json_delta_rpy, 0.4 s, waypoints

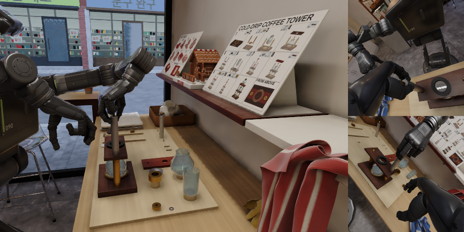R 362 -180 1034, 0 1 -100, 82 57 0, 63, tips 15 8 125, 24 85 126, 6 86 126, -10 40 66, -22 39 59. L 433 -12 1052, 0 0 -100, 86 50 0, 11, tips 25 -35 123, 23 -60 125, 5 -62 123, -10 -41 56, -22 -42 51. Base. Camera 642 -771 1281, 0 96 -27, 100 1 2

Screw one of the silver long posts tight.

{"right": {"position": {"x": 0.4, "y": -1.4, "z": -0.4}, "rotation": {"roll": 0.1, "pitch": -0.2, "yaw": 0.5}, "thumb": {"thumb_x": 0.1, "thumb_y": -0.7, "thumb_z": 0.0}, "index": {"index_x": 0.0, "index_y": 0.1, "index_z": 0.0}, "middle": {"middle_x": 0.0, "middle_y": 0.1, "middle_z": 0.0}, "ring": {"ring_x": 0.0, "ring_y": 0.0, "ring_z": 0.1}, "little": {"little_x": 0.4, "little_y": 0.1, "little_z": -1.6}}, "left": {"position": {"x": 1.1, "y": -3.9, "z": 1.0}, "rotation": {"roll": -0.1, "pitch": -0.1, "yaw": -0.2}, "grip": 0.17, "thumb": {"thumb_x": 0.5, "thumb_y": 3.1, "thumb_z": 0.3}, "index": {"index_x": -0.4, "index_y": -3.6, "index_z": 0.4}, "middle": {"middle_x": -0.6, "middle_y": -2.8, "middle_z": 0.1}, "ring": {"ring_x": 0.3, "ring_y": 1.0, "ring_z": 0.0}, "little": {"little_x": 0.7, "little_y": 0.8, "little_z": 0.7}}, "base": {"forward": -0.4, "left": 0.5, "turn_left": 0.0}}
